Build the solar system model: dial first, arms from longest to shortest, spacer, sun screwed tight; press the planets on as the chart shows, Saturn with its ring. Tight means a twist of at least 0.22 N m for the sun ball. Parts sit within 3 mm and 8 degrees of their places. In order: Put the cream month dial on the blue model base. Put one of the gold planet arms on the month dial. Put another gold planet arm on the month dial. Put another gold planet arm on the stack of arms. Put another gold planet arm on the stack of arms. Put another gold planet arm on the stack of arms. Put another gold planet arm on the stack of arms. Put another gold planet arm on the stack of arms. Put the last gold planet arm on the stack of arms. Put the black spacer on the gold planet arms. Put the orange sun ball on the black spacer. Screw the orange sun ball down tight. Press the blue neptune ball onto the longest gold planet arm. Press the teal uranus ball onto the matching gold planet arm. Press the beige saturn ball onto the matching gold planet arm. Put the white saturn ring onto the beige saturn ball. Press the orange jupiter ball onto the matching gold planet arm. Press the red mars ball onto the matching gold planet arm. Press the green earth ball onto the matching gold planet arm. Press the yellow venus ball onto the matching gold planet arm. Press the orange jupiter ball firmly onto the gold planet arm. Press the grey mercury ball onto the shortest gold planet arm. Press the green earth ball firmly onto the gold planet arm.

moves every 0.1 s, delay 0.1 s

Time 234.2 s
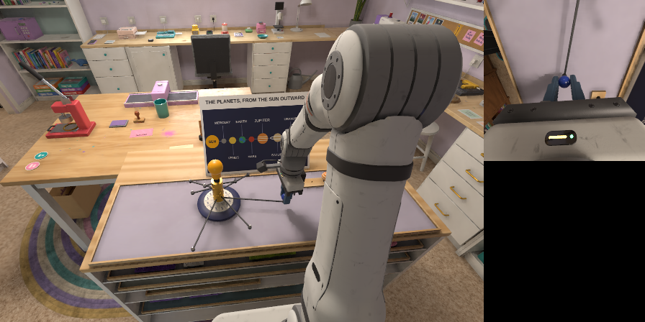C543 R533650369500600500483500599022e531523306

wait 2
R499503500
R499501500
R498500500
R498500500
R498500500
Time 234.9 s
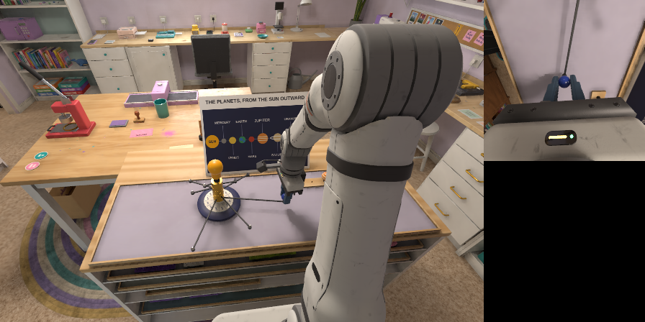C543 R533650369501600500483500599022e531523305

hold
hold
R498500500500500501509
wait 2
R499500500500500500509
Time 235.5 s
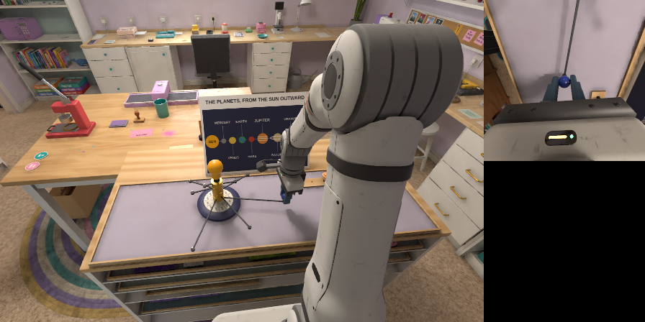C543 R533650369500600500483500599023e531523305

R499499500500500500509
R499498500500500500509
R499498500
R499497500
R500496500
R500496500500500500509
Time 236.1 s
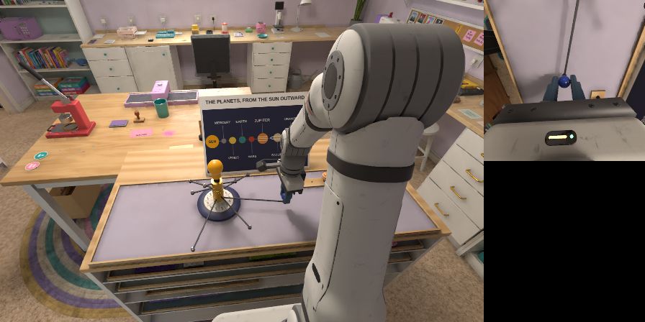C543 R533649369500600500483500599023e531523305

hold
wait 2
R500500500500500500490
R500499500
R500497500
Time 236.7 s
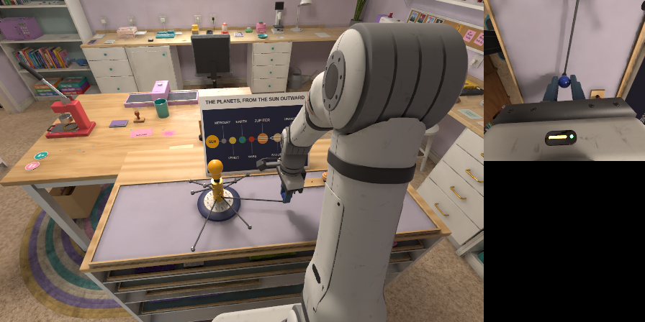C543 R533649369500600500483500599023e531523304

R501495500
R501492500
R501490501
R500491500
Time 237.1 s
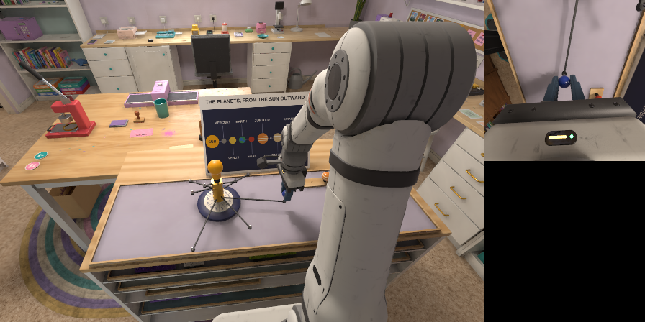C543 R533646369500600500483500599022e531522303

R500493500
hold
hold
hold
